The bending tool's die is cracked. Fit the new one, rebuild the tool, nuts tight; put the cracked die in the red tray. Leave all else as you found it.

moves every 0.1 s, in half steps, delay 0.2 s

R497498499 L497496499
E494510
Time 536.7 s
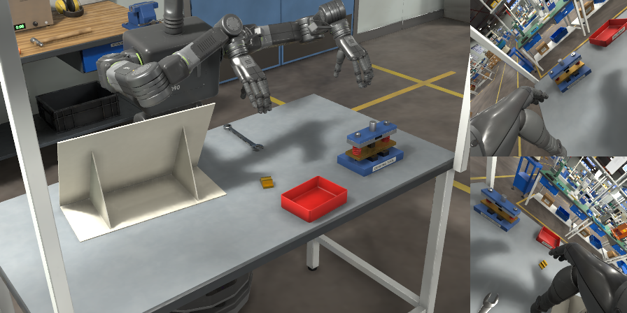C527 R507671665501600501559500419096t515488623i521606624m504606625r487607622l472604602e437643632 L585678718500600500442500581096t515512623i521394624m504394625r487393622l472396602e561663808

E480535
R497498502 E461569
E443599
E433617
E433617
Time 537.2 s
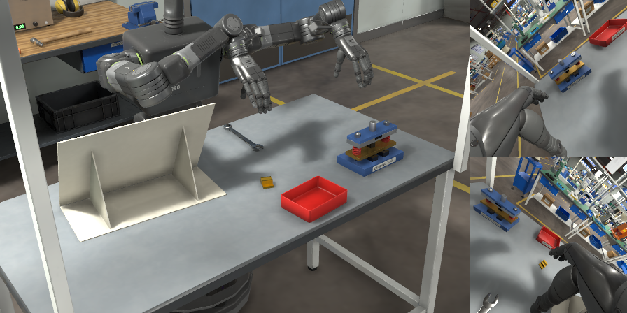C527 R507671665500600501559500419096t515488623i521606624m504606625r487607622l472604602e437643632 L585678718500600500442500581096t515512623i521394624m504394625r487393622l472396602e562663808

E444599
E463564
hold
L497498500
hold
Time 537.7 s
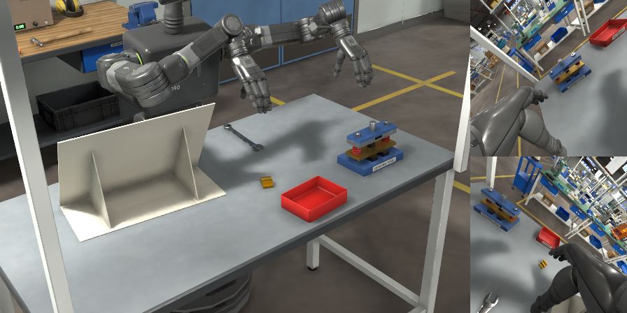C527 R507671665500600501559500419096t515488623i521606624m504606625r487607622l472604602e437643632 L585678718500600500442500581096t515512623i521394624m504394625r487393622l472396602e562663808

hold
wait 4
Ri501500500m501500500r500484501l500495502
Ri502500500r500456492l502471507
Ri502500500m502500500r502439465l506443491
Rr503455448l507443463
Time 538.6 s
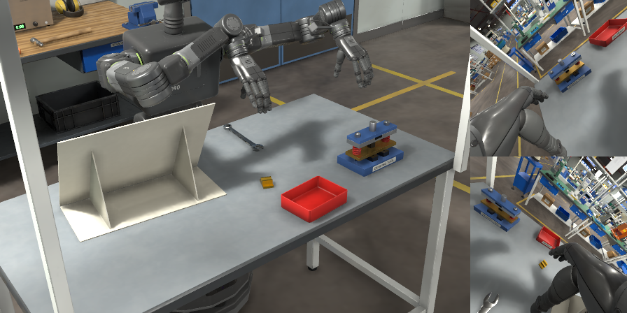C527 R507671665500600501559500419096t515488623i521606624m504606625r487602622l472603603e437643632 L585678718500600500442500581096t515512623i521394624m504394625r487393622l472396602e561663808

Rl504470455
Rl500494469
Rl500502489
R497496500t500501500i500495501m500498500r500501496l501501496
R491466496t500507501i500490501m500493500e486462502
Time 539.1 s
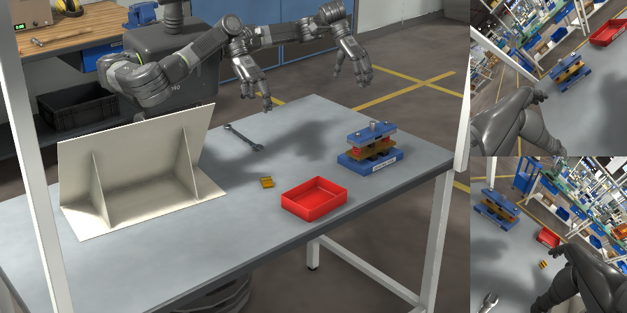C527 R507671665500600501559500419096t515488623i523605624m506606625r490539570l478538564e437643632 L585678718500600500442500581096t515512623i521394624m504394625r487393622l472396602e561663808

R485426490t500511501i500486501m500488500e466410510
R479390481t500514501i501488500m500488500e446376521
R474374474t500513500i501490500m500488500e429368531
R456388459500502500500t500506500i500496500m500490500e415398523
R435410439t500506500i500497500m500495500e408442506
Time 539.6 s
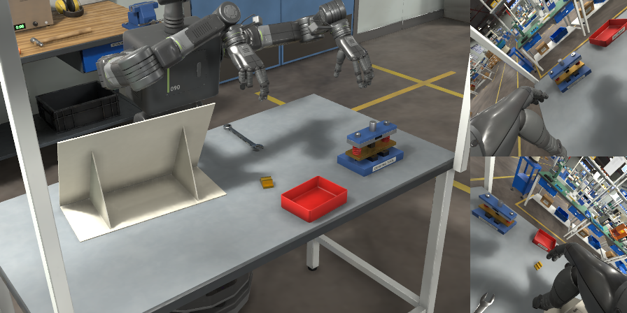C527 R505659663500600500559500419078t515499624i523590626m506594625r490540567l479539560e431628634 L585678718500600500442500581096t515512623i521394624m504394625r487393622l472396602e561662809

R411444422500504500500i500499500m501500500e389474490
R393476412501506498500t500508500i500497500m500499500r500500498l500500499e377502479
R389496412500506500500t500501500i499500500m500499500r500500499l500499500e380524476
R390502410500506500500i500500499m500498500e387538479
R394502411500506500500i500501500r500500501
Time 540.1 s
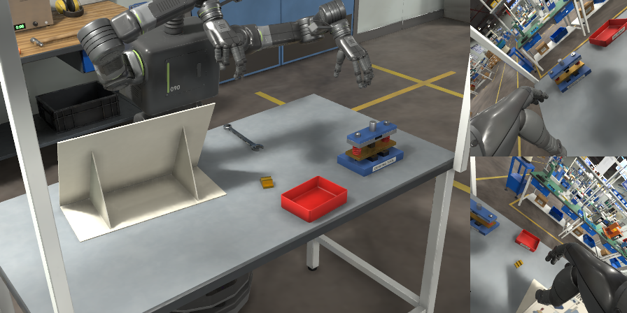C527 R488640647501600501557500418060t515510624i524584626m507586625r490540566l479539559e405614635 L585678718500600500442500581096t515512623i521394624m504394625r487393622l472396602e562663808

R397500410500506500500
R397498410499506502500l500501500
R397500410499506502500
R395504413499506502500i500499500
R397510417e418544518
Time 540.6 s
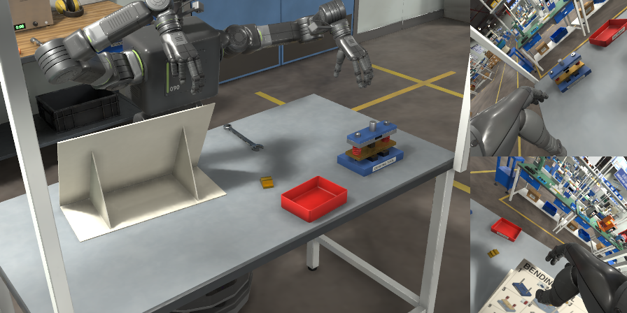C527 R461641624501600501553500415060t515510624i524585626m507584625r490540566l479539560e378626631 L585678718500600500442500581096t515512623i521394624m504394625r487393622l472396602e561663808

R405514426
R419518438
R447512460
R476506483
R492500497
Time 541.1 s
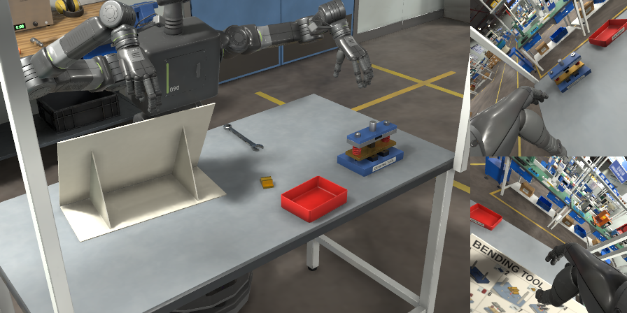C527 R437644604500600501551500414059t515510624i524584626m507584625r490540566l479539560e359637635 L585678718500600500442500581096t515512623i521394624m504394625r487393622l472396602e562663808

R499498502
hold
hold
hold
hold
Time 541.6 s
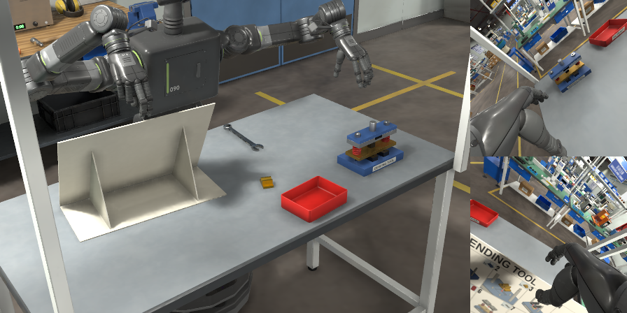C527 R434645601500600500550500414059t515510624i524584626m507584625r490540566l479539560e357638636 L585678718500600500442500581096t515512623i521394624m504394625r487393622l472396602e562663808

hold
R499496502
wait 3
R495524504
R493550507
R489568509501502498500
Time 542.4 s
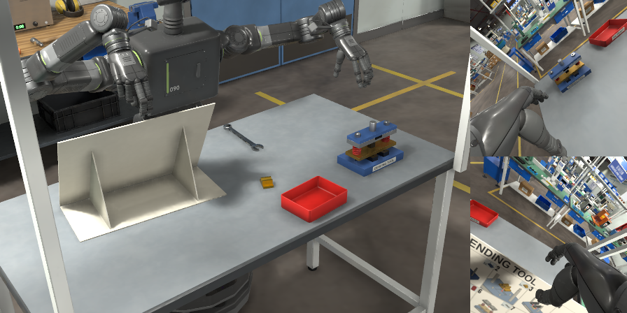C527 R434645602500600500551500414059t515510624i524584626m507584625r490540566l479539560e357638636 L585678718500600500442500581096t515512623i521394624m504394625r487393622l472396602e562663808

R489562509
R493540507
R497516505
hold
hold
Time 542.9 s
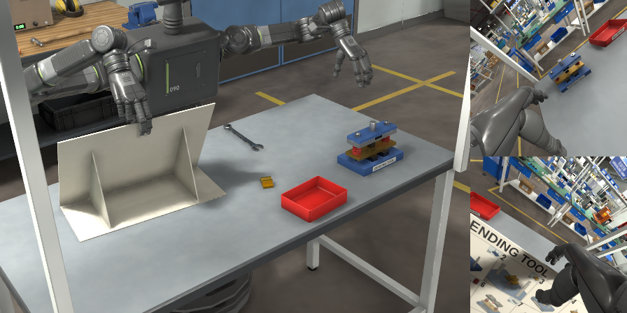C527 R432658603501600501550500413059t515510624i524584626m507584625r490540566l479539560e351645638 L585678718500600500442500581096t515512623i521394624m504394625r487393622l472396602e562663808

hold
R497496500t500505500i500496500m500495500
hold
Ri500495500m500495500
Rt500504500i500495500m500495500
Rt500504500i500495500m500495500
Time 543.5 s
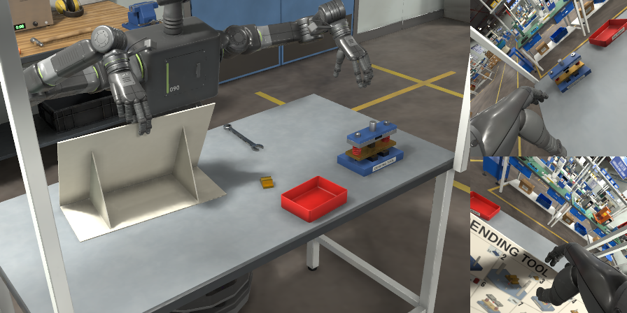C527 R432658604501600501550500413051t515514624i524581626m506580625r490540566l479539560e351645638 L585678718500600500442500581096t515512623i521394624m504394625r487393622l472396602e562663808

Rt500504500i500495500m500495500
Rt500504500i500494500m500495500
Rt500504500i500494500m500495500
Rt500504500i500494500m500495500
Rt500504500i500494500m500495500
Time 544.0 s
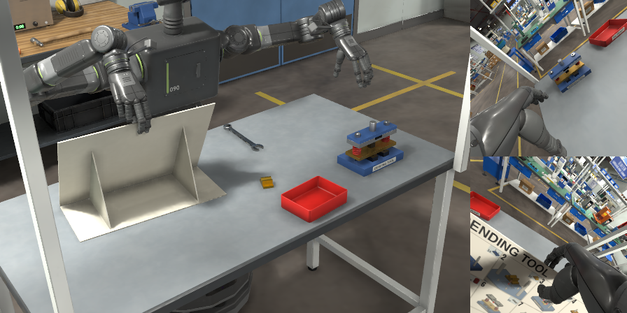C527 R432658604501600501550500413037t515519624i524572626m506572625r490540566l479539560e351645638 L585678718500600500442500581096t515512623i521394624m504394625r487393622l472396602e562663808

Rt500505500i500494500m500495500
Rt500505500i500494500m500495500
Rt500505500i500494500m500495500
Rt500505500i500494500m500495500
Rt500505500i500494500m500495500
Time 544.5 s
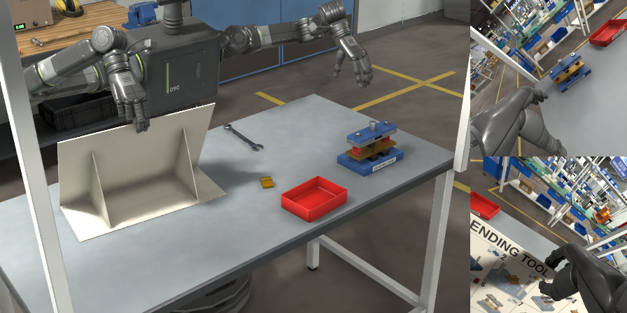C527 R432658604501600501550500413022t515526625i524562626m506564625r490540566l479539560e351645638 L585678718500600500442500581096t515512623i521394624m504394625r487393622l472396602e562663808

Rt500505500i500494500m500495500
Rt500505500i500493500m500494500
Rt500505500i500499499m500494500
Rt499506500m500494500
Rt500505498i499494498m500499498
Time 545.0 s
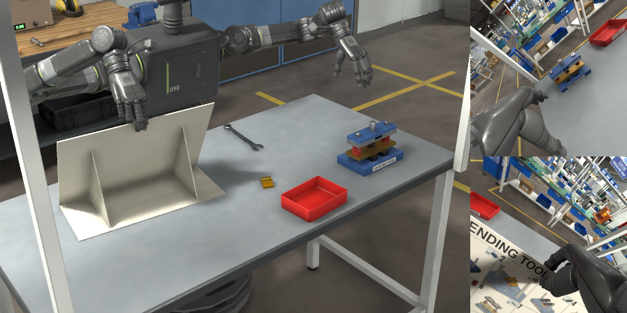C527 R432658603501600501550500413006t515533625i524554627m506555626r490540566l479539560e351645638 L585678718500600500442500581096t515512623i521394624m504394625r487393622l472396602e562663808

Rt501510496i499491498m499497497r500500497l500500498
Rt502515494i498488497m499494496
Rt502517494r500500497l501500497
R495498497i496489496r500500497
R481498475r500500497l501501498
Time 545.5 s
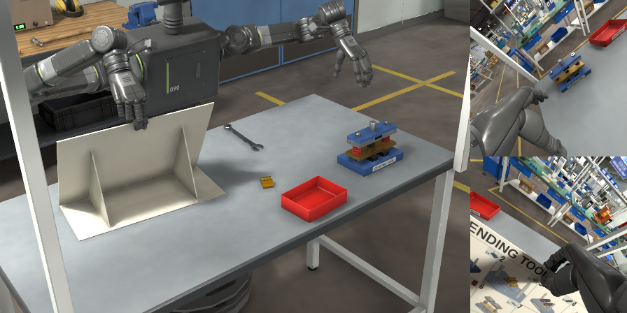C527 R432658603501600501550501413001t515535624i525552626m506551624r490540564l479539558e351645638 L585678718500600500442500581096t515512623i521394624m504394625r487393622l472396602e562663808

R467498450m500497499r500500497l500500498
R456496430r500500497l500500498
R452496422e490504507
R449496420i497488495r500501497l500501498e490502507
R449496420
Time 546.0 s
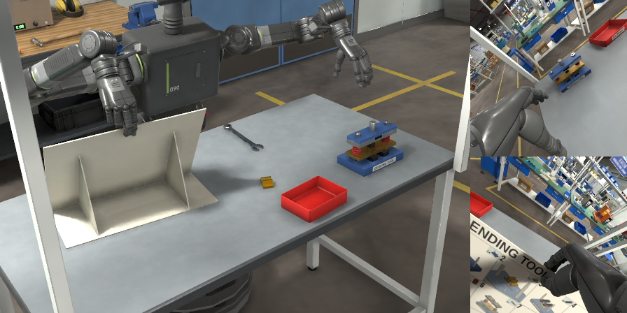C527 R426658593501600502550501413001t515535624i524552626m506551624r490540559l479540554e350647639 L585678718500600500442500581096t515512623i521394624m504394625r487393622l472396602e562663808

R450494418
R453494420r499501499l500501498
R458496428
R463498442
R477498467r500502499
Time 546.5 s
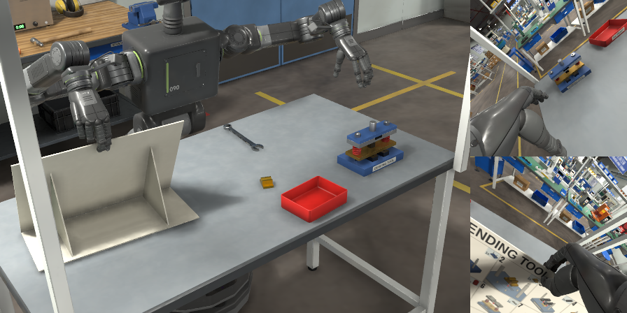C527 R413657572501600502550501413001t515535624i524551625m506551624r490541557l478541552e351646638 L585678718500600500442500581096t515512623i521394624m504394625r487393622l472396602e561663808

R491498489
hold
R499496502
hold
R499496502497498498500
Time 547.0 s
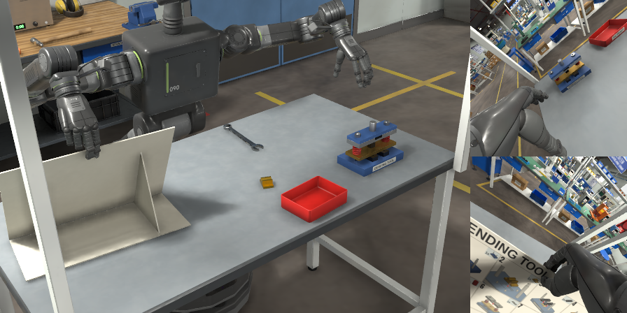C527 R410657566500600501550501413001t515535624i524551625m506551624r490543556l478542551e352646637 L585678718500600500442500581096t515512623i521394624m504394625r487393622l472396602e561663808

hold
Rm500498499
Rt502516494m500499499
R500498500500500500500t501508498i498495499m500499500
Rt500499500i500499500m500499500
Ri500500499m500501500
Rt500499500i500503500m500502500
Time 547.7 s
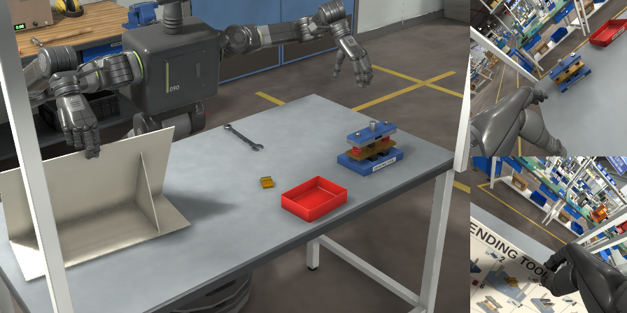C527 R410657566501600501550500414001t515535624i525552626m506551624r490543556l478542551e352646637 L585678718500600500442500581096t515512623i521394624m504394625r487393622l472396602e561663808

Rt500499500i500502500m500503500
Rt500497500i500502500m500503500
Rt500492500i500510500m500512500r500499502l500499501
Rt500487500i500517499m500516500r500498506l501498505
Rt500484500i499520498m500518500r500499504l500499504
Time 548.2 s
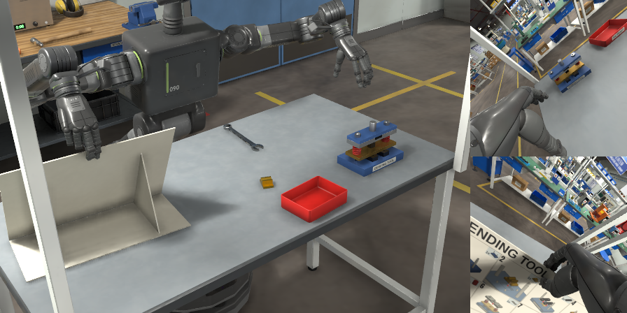C527 R410657566501600501550500414008t515532624i525555626m506555625r490543556l478542551e352646637 L585678718500600500442500581096t515512623i521394624m504394625r487393622l472396602e561663808

Rt500483500i499518499m500517500r500497504l500499503
Rt500487500i499514500m500514500r500498504l500500502
Rt500494500
Rl501500502
Rr500500502
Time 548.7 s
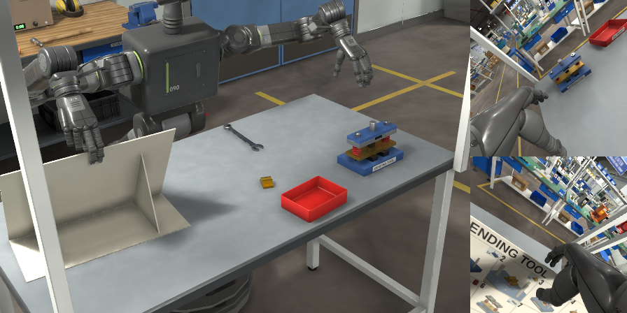C527 R410657566501600501550500414056t515510625i524581625m506581625r490539563l478540556e352646637 L585678718500600500442500581096t515512623i521394624m504394625r487393622l472396602e561663808

Rl500500502
Rr500501501l500500502
R500494500
R502488501
R505476496
R509460491
R509446487
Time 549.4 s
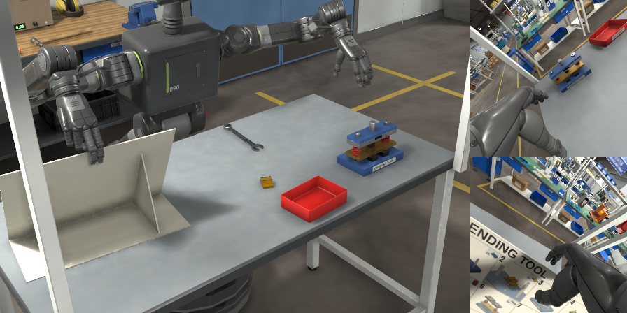C527 R410656566501600501550500414061t515508625i524585625m506584625r490540566l478540559e353646637 L585678718500600500442500581096t515512623i521394624m504394625r487393622l472396602e561663808

R509438484
R515440513
R527444563e496478509
R550460596499496502500e486488512
R575482605500490500500e497490505
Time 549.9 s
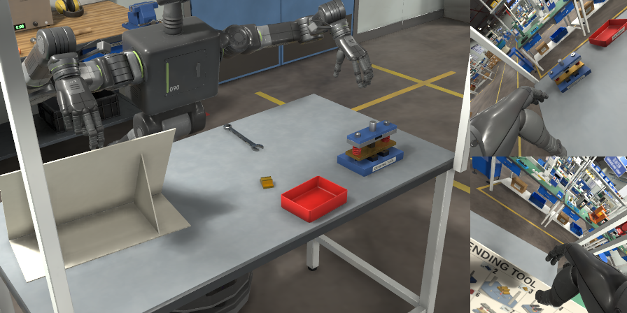C527 R413644564501600501550500414061t515508625i524585625m506584625r490540566l478540559e360640634 L585678718500600500442500581096t515512623i521394624m504394625r487393622l472396602e561663808

R596504597500488500500e511494495
R603512590502486501500e521492491
R602514587503486500500e528488488
R601516589503486500500e538486485
R601510589501486498500e546482484
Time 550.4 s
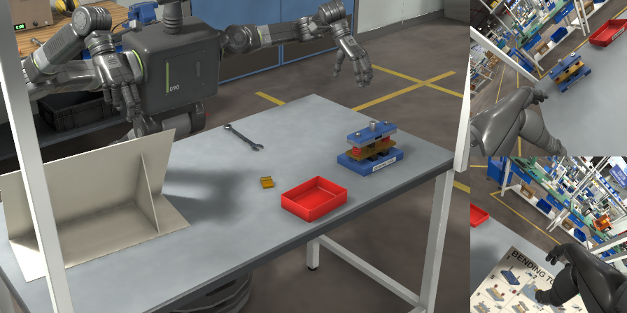C527 R432640587500600500557500418061t515508625i524585625m506584625r490540566l478540559e360637635 L585678718500600500442500581096t515512623i521394624m504394625r487393622l472396602e561663808

R604510588500486500500e555474485
R604506586500486500500
R600508583501488498500
R577506564501490498500
R542504534
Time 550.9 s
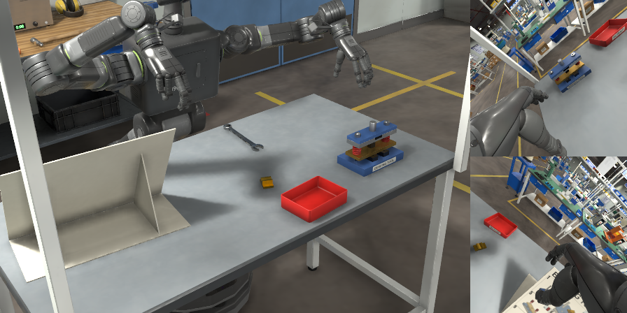C527 R458644609500600500566500425061t515508625i524585625m506584625r490540566l478540559e372631631 L585678718500600500442500581096t515512623i521394624m504394625r487393622l472396602e562663808

R512500511
hold
hold
hold
hold
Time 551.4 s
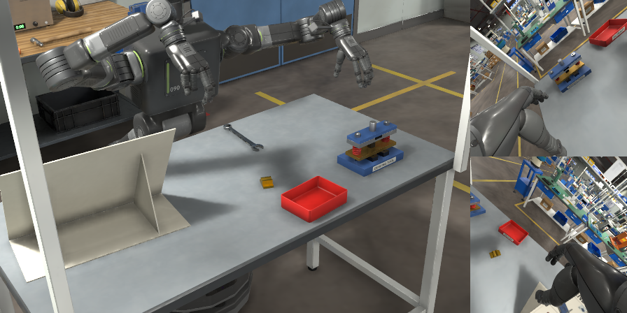C527 R469645618500600501569500428061t515508625i524585625m506584625r490540566l478540559e381629629 L585678718500600500442500581096t515512623i521394624m504394625r487393622l472396602e562663808

hold
hold
R493498500
hold
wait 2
B500501502
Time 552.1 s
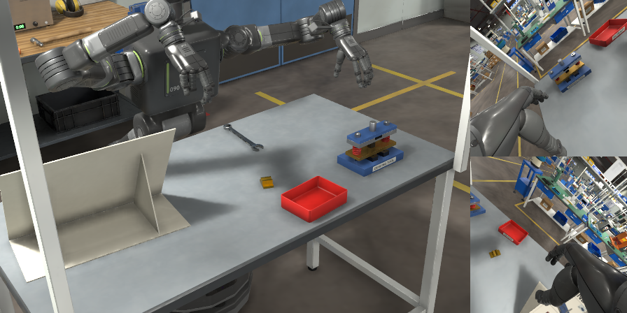C527 R469645617500600501569500428061t515508625i524585625m506584625r490540566l478540559e380629629 L585678718500600500442500581096t515512623i521394624m504394625r487393622l472396602e562663808

B498506511
B494515527
B491525545
B488531557
B487535563
B487534562
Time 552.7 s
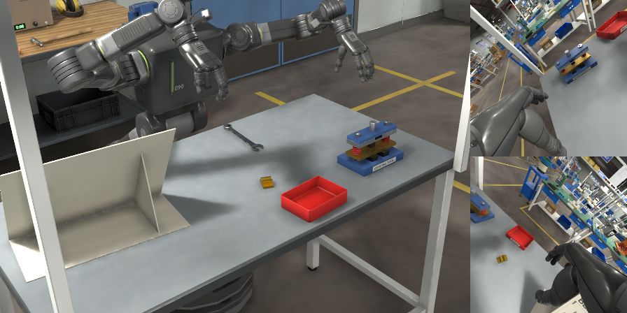C527 R481645624501600501575500433061t515508625i524585625m506584625r490540566l478540559e393629631 L589678734500600501436500577096t515512623i521394624m504394625r487393622l472396602e560663823

B488530556
B490524544
B494515528
hold
hold
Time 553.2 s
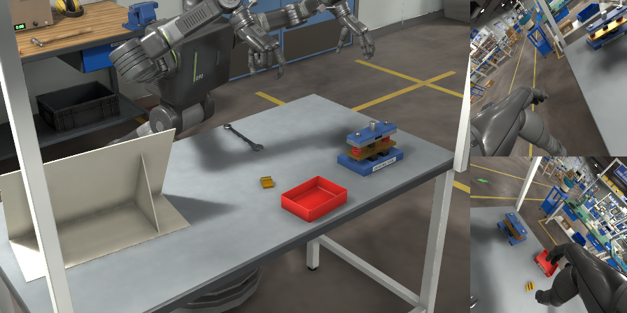C527 R516645655500600500587500451061t515508625i524585625m506584625r490540566l478540559e428629640 L599678784500600500421500561096t515512623i521394624m504394625r487393622l472396602e550663863

hold
hold
hold
hold
hold
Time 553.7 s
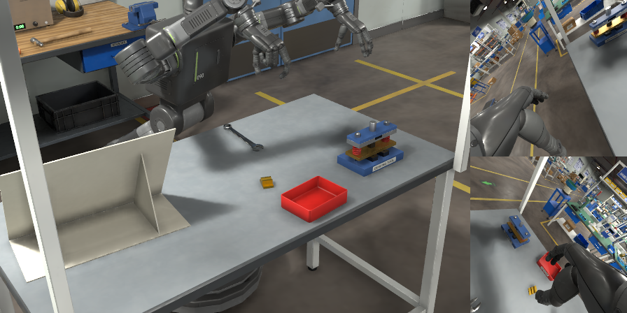C527 R518645655500600501588500452061t515508625i524585625m506584625r490540566l478540559e430629641 L598678787500600500420500560096t515512623i521394624m504394625r487393622l472396602e549663866

hold
hold
R498498501
R502502509504500499500
R506506518510498497500
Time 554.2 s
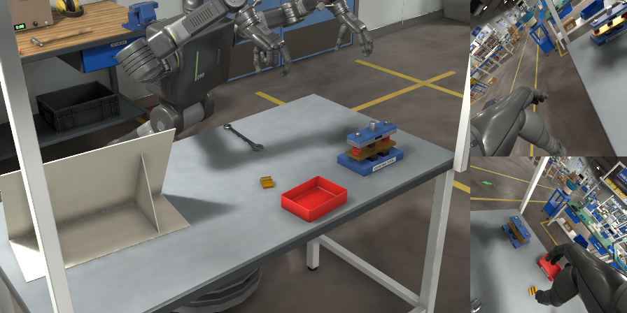C527 R519645656500600501588500452061t515508625i524585625m506584625r490540566l478540559e431629641 L599678787500600500420500560096t515512623i521394624m504394625r487393622l472396602e549663866

R512512529519498496500
R519516541529498496500e509506498
R525520554538500494500e509506498
R528520564545500493500e510510497
R529518576554502495500e516518495
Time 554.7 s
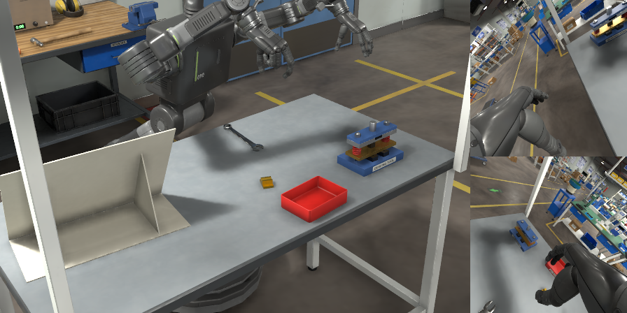C527 R521647662502599513589504454061t515508625i524585625m506584625r490540566l478540559e432630640 L599678787500600500420500560096t515512623i521394624m504394625r487393622l472396602e549663866

R531514584565504496500e516518495
R531506592573508497500e518524494
R531496594581512501500e522524496
R533486593590516507500e524530495
R537474585600522513500e526534495
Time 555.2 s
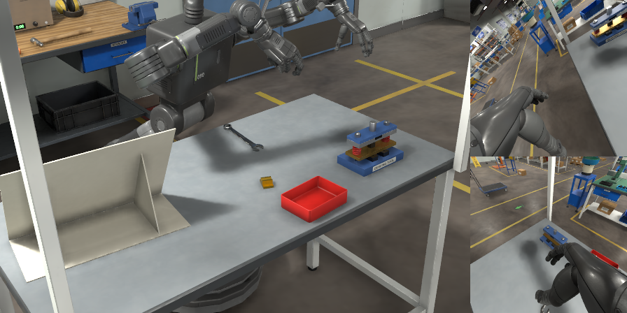C527 R530651684507580559588523458061t515508625i524585625m506584625r490540566l478540559e436634639 L599678788500600500420500560096t515512623i521394624m504394625r487393622l472396602e549663866

R541462574606526521500e524536495
R543456557613530527500e525536496
R552452536620534537500e525542496
R562458506625536546500e525548496
R573468480628540554500e527548500
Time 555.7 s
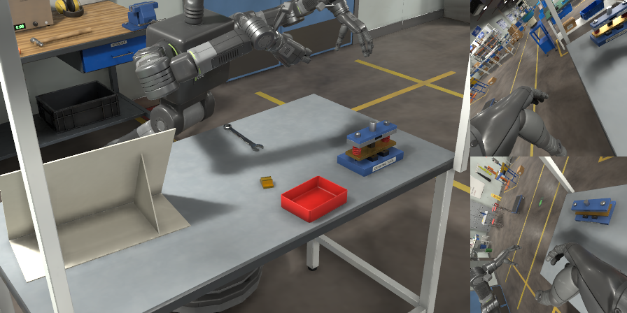C527 R541642706518509598574564480061t515508625i524585625m506584625r490540566l478540559e442642638 L599678788500600500420500559096t515512623i521394624m504394625r487393622l472396602e549663866

R578492454631542561500e523550500
R582520433635544569500e524554502
R578554424634542574500e522554503
R563576435628536576500
R540576460624532575500
